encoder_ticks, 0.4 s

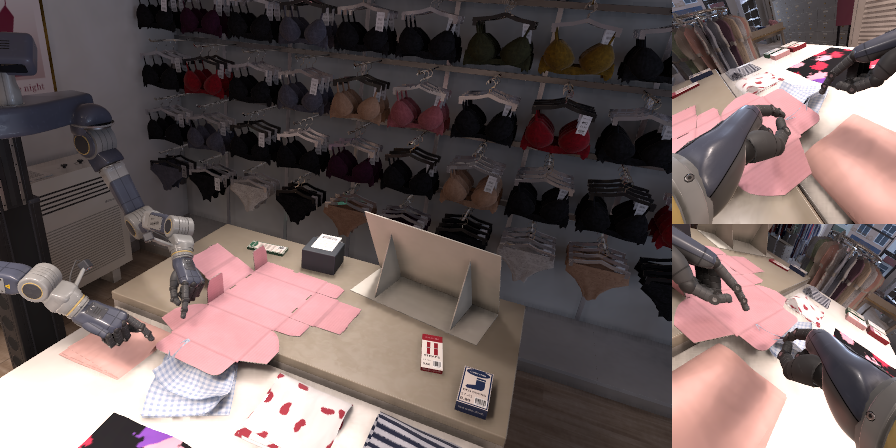R joints 50 66 -91 77 70 -37 15, 614 -170 44, 7 27 -96, 95 28 14, 0, tips 33 78 94, 29 110 121, 5 40 64, -10 37 58, -22 37 54. L joints 5 35 -24 72 34 -58 7, 613 -2 43, 1 -44 -90, -95 26 -14, 0, tips 33 -78 95, 29 -110 121, 5 -40 64, -10 -37 59, -22 -37 54. Torso joints 610. Base. Camera 1460 -783 820, -40 82 -41, 88 46 7
2615,2797,1014,2929,2841,1629,2215,0,33,78,94,29,110,121,5,40,64,-10,37,58,-22,37,54,2099,2447,1777,2870,2440,1394,2125,0,33,-78,95,29,-110,121,5,-40,64,-10,-37,59,-22,-37,54,610,0,0,2048

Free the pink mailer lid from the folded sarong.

2608,2778,1010,2907,2838,1645,2198,0,33,78,95,29,110,121,5,40,65,-10,37,58,-22,37,55,2092,2437,1776,2839,2444,1430,2109,0,32,-78,94,29,-110,121,5,-41,64,-10,-38,59,-22,-38,55,610,0,0,2048
